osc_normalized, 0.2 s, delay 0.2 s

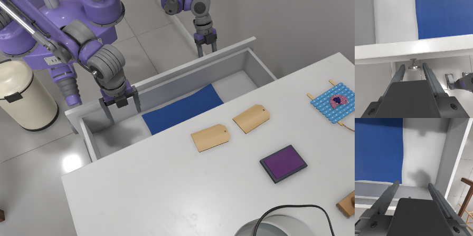R 406 74 703, -1 0 -100, 0 -100 0, 80. L 248 481 580, 37 0 -93, 0 -100 0, 48. Camera 908 40 1435, -48 20 -85, 44 90 -4

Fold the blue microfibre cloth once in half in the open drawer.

[-0.035, 0.069, -0.078, 0.003, 0.095, 0.000, 0.00, 0.002, -0.007, 0.262, 0.007, 0.094, -0.001, -0.10]
